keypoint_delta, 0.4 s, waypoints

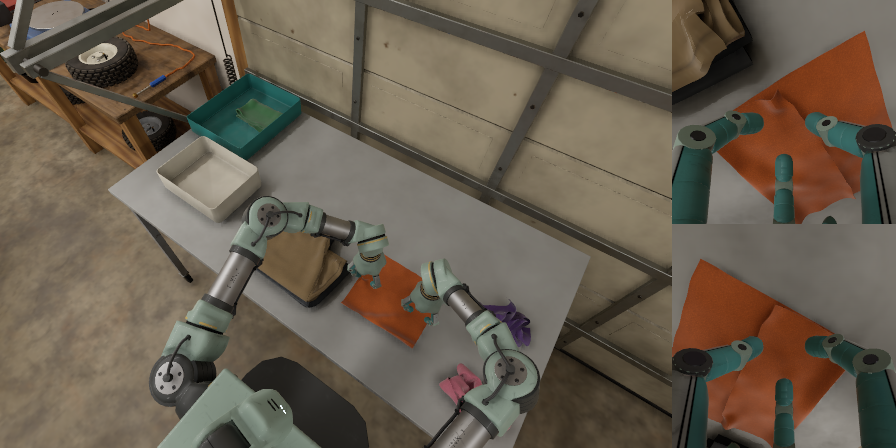R 248 1068 415, 2 100 4, -59 4 -81, 45, tips 0 -30 147, 27 15 147, -26 15 147. L 97 1065 528, 4 100 5, 59 -6 81, 44, tips 0 31 147, 26 -15 146, -26 -15 146. Base. Camera 1959, 0 83 56, 100 0 0

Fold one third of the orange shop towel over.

R499497499504498504499500497t500499500i500500500m500500500 L501497501499501501494499494i500499500m500500500 B500500500
